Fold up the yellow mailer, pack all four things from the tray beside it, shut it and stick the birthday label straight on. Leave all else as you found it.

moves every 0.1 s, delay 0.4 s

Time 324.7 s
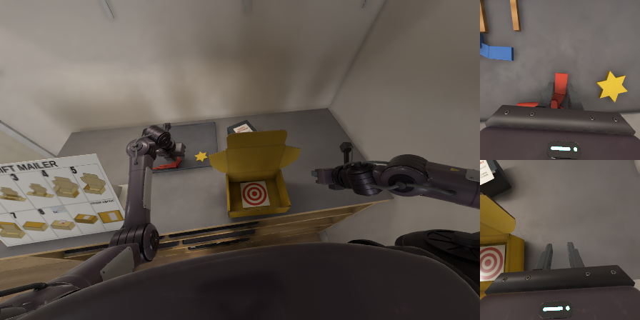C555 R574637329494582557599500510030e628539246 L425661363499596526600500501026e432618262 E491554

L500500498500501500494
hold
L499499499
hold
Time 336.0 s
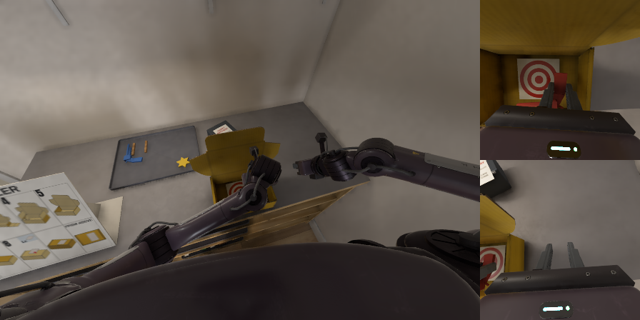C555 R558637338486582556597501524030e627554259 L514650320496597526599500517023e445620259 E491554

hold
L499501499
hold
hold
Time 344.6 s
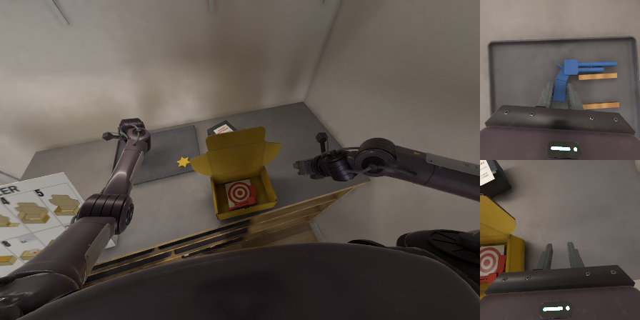C555 R558636338486582556597501524030e628554258 L373660359460591494485500599026e418602277 E491554

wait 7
L500491499
L500482498
L501478496
L504478494
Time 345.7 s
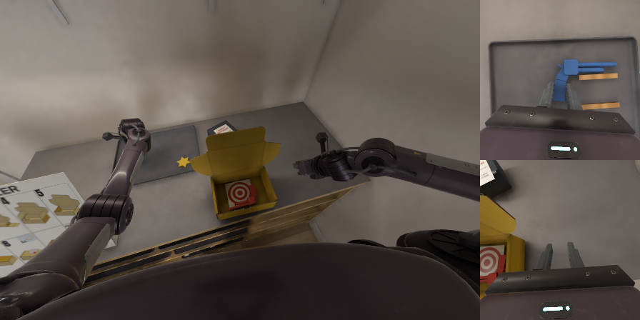C555 R558636338486582556597501524030e628554258 L373660359459591494485500599023e418602277 E491554

L505478493
L506481494
L503488496
L501496498
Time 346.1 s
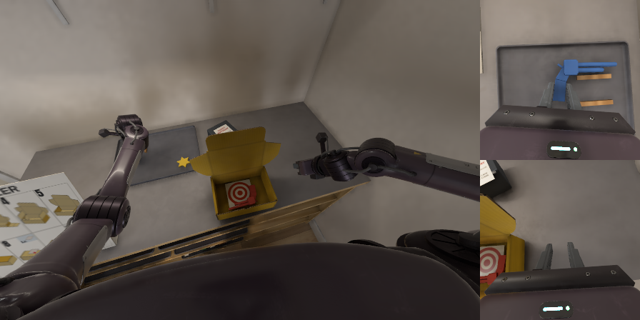C555 R558636338486582556597501524030e628554258 L374654359459591494485499599023e416602275 E491554

hold
hold
hold
L504496492500505500500
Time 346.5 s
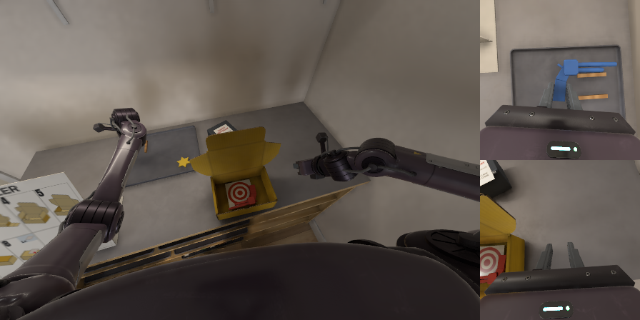C555 R558636338486582556597501524030e628554258 L376647357459591494485500599023e413602273 E491554

L509494486500511500500
L511494483500512500500
L510494484500512500500
L511495485500512499500
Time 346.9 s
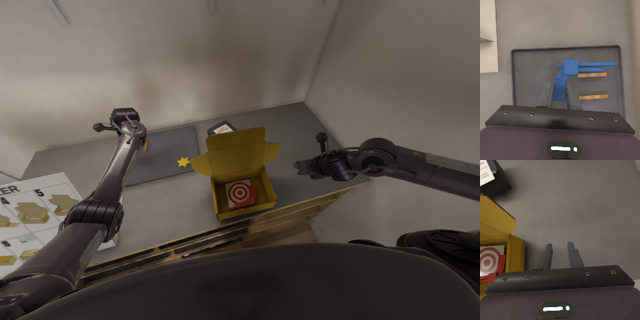C555 R558636338486582555597501524030e628554258 L376646357459591494486500599023e413602273 E491554

L511495485499512499500
L514496485499513500500
L516497484500514500500
L517498484500514499500
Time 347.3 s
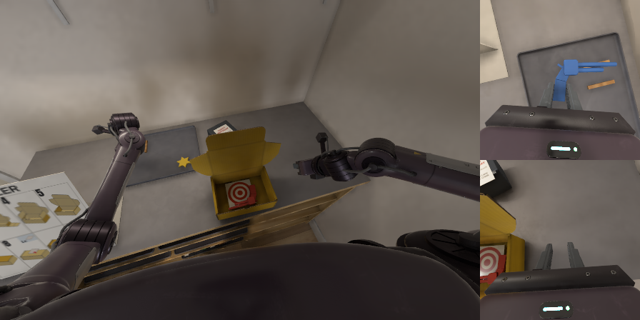C555 R558636338486582556597501524030e628554259 L381644350459591502505499600023e410609263 E491554

L518499485499514499500
L518500485499514499500e503507484
L517499484500514499500
L518498484500514499500
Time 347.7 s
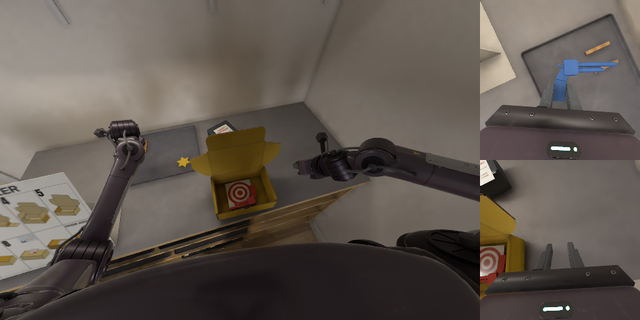C555 R558636338486582556597501524030e628554259 L389642343461591511528500596023e409615251 E491554

L518498484499514499500
L517499484499514499500
L517500483499514499500
L519500480499515499500e518511477
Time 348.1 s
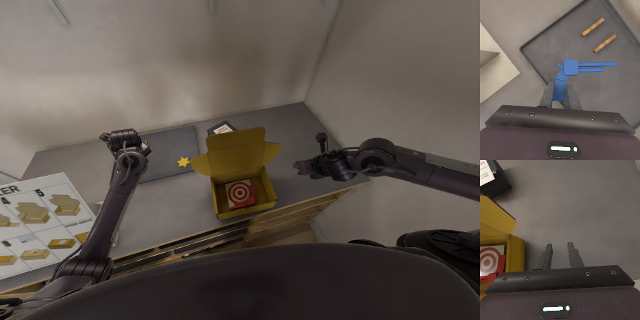C555 R558636338486582556597501524030e628554259 L397642337466592519548500588023e410619242 E491554

L519501477499516498500e525512473
L520501475498516498500e529511473
L521501475498516499500e531509475
L521501475498516499500e532507476
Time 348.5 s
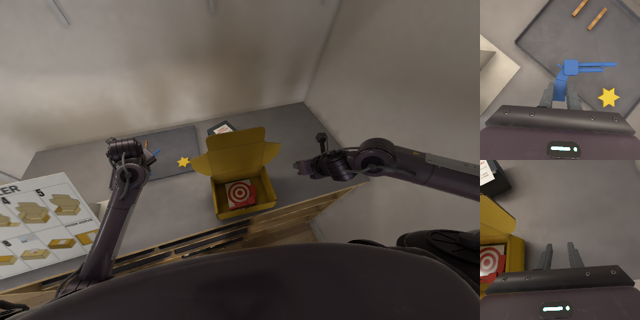C555 R558636338486582555597501524030e628554259 L405642329472593525567500575023e416623232 E491554

L521501474498516498500e536505477
L520501474498516498500e539502479
L520501475498515499500e541500481
L521501475497514499500e536497483
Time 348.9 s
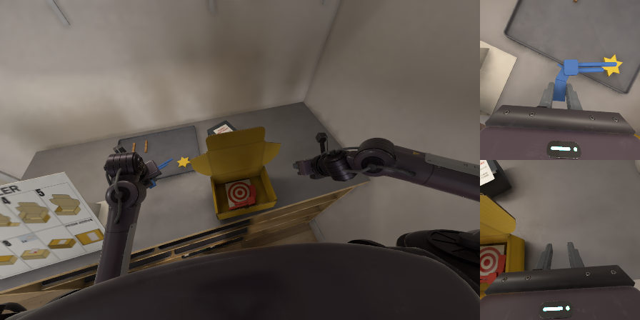C555 R558636338486582555597501524030e628554259 L414642319481594528583501556023e429627220 E491554

L522500475497514498500e527495483
L523499475497513498500e519494482
L524499477497512499500e513494483
L524496487498509500500
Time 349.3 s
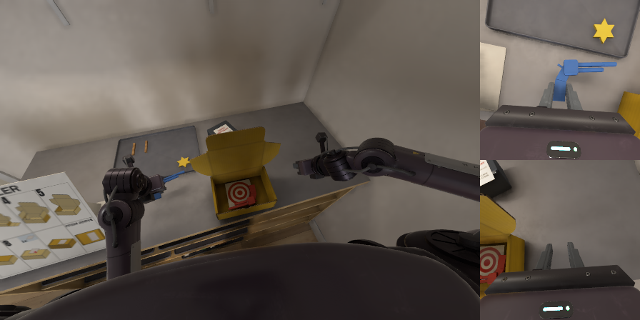C555 R558637338486582556597501524030e628554259 L424643308489595528594500535023e446627211 E491554

L525492499499506500500
L525489504499504499500
L525489505500503499500
L527492505502502500500
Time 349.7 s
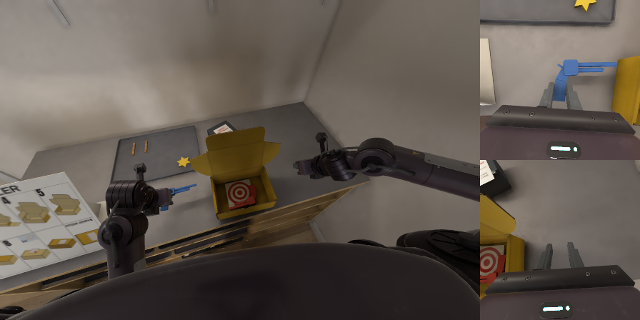C555 R558636339486582556597501524030e628554259 L435642300495596526598500518023e451624203 E491554

L530496505503501500500
L531497506504500500500
L531497507504500500500
L530498508504500499500
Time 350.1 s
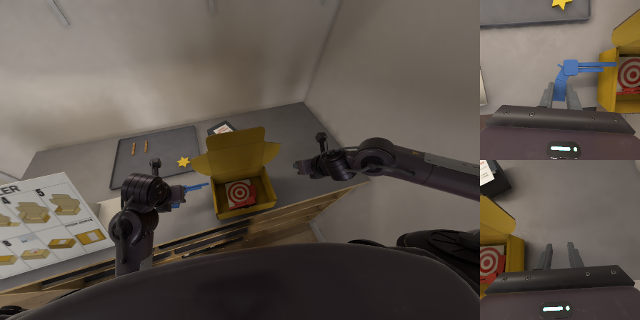C555 R558637339486582555597501524030e628554259 L445638302496596526599500513023e448625206 E491554

L530497508504500499500
L531498509504500500500e483501527
L532499510503500500500e486501532
L532499511503500500500
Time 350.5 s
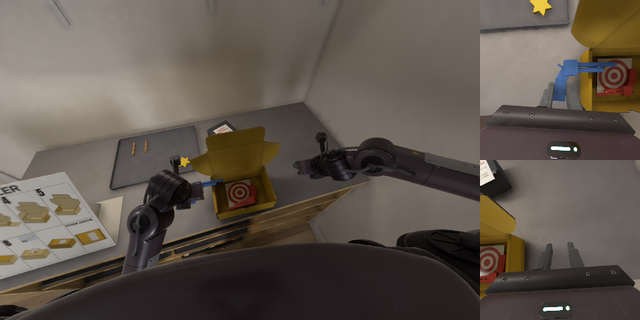C555 R558636339486582556597501524030e628554259 L459637305495595531599501513023e438626211 E491554

L532499511503500500500
L532500511503501500500
L530503510503501499500
L519513507502500499500
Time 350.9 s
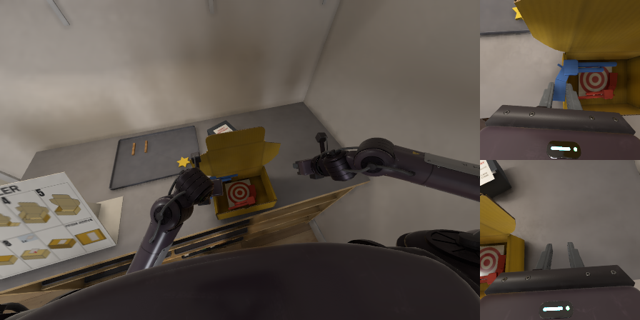C555 R558637338486582555597501524030e628554259 L473636310495593536599501514023e431627222 E491554

L508523503
L502527500
L500528499
L500529499
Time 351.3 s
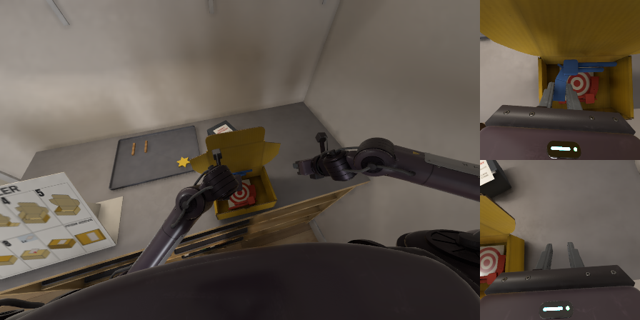C555 R558637338486582556597501524030e627554259 L486639315494591540599500513023e430626237 E491554

L499529499
L499522500
L500514499
L500507499
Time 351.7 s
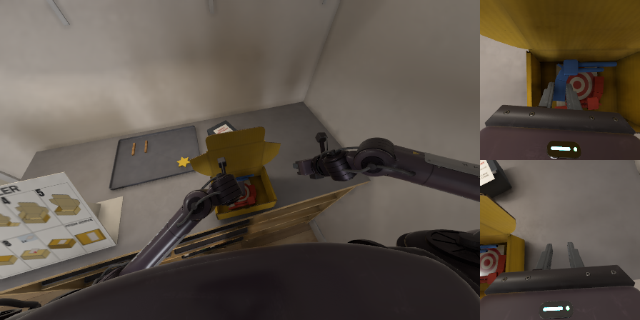C555 R558636338486582556597501524030e628554259 L488652315494591540599500513023e424625237 E491554

L499501499
hold
hold
L499499499500500500519
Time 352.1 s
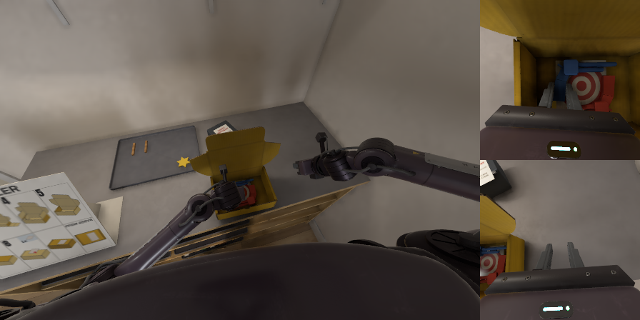C555 R558636338486582556597501524030e628554259 L488659315495591540599500513023e421624238 E491554

hold
hold
hold
hold
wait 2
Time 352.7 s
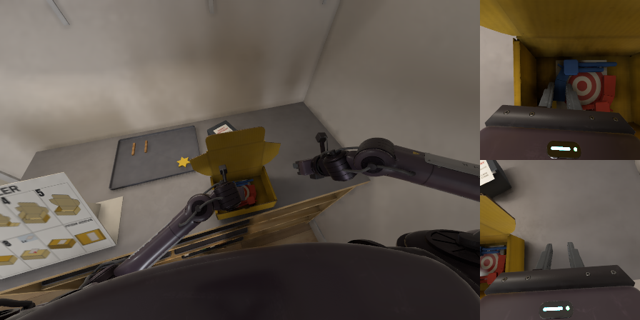C555 R558636338486582556597501524030e628554259 L487659315495591540599500513023e421624238 E491554

hold
L500485498
L500471498
L498468497499500500500
L495470497498500500500
L494470498498500500500
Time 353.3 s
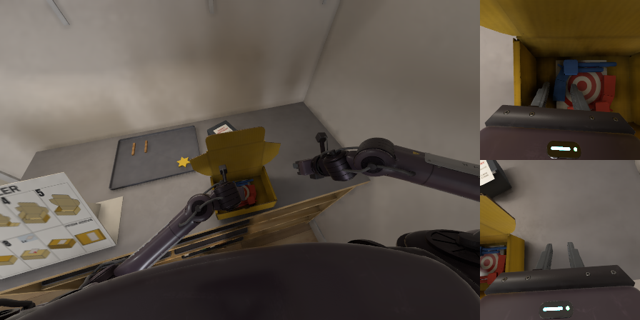C555 R558636338486582556597501524030e628554259 L487659315495591540599500513042e421624238 E491554

L491471498498500500526e518503497
L480480494498498500500
L469491490498497500500
L464497488498497500500
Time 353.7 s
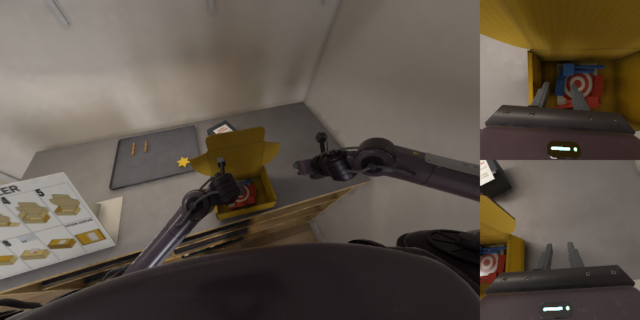C555 R558636338486582556597501524030e628554259 L486644315495592539599500513042e431627234 E491554

L463498489498497500500
L463498489498496500500
L464498489498496500500
L465500492498497500500
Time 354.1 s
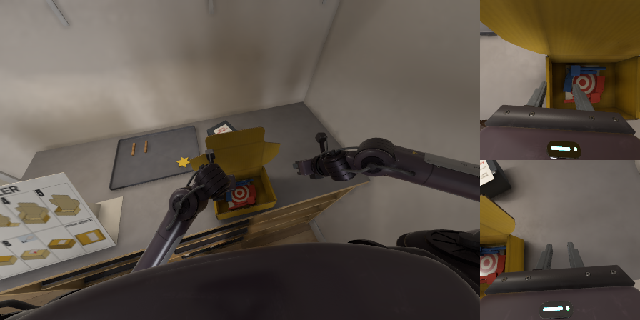C555 R558637338486582555597501524030e627554259 L477637312495593535599500516066e432627226 E491554

L465503495498497500500
L465504496498496500500
L465503495498496500500
L465503495498496499500
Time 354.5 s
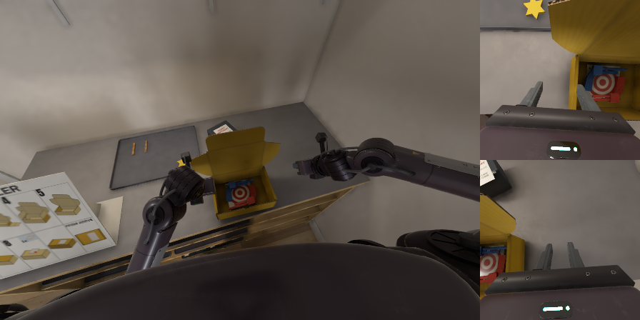C555 R558637338486582556597501524030e628554259 L463637308494594532598500520068e434627218 E491554

L465504497498496499500
L471504509498496500500
L478504521499496501500
L481504528500496501500
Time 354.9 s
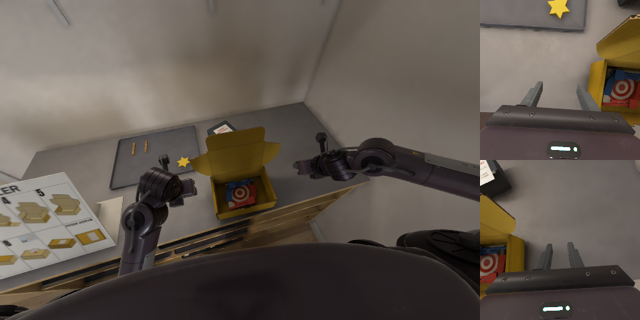C555 R558637338486582556597501524030e628554259 L448638306493596529597500525068e440626211 E491554

L481505528500495500500
L482505527500495500500
L483506528500496500500
L488506530500496500500
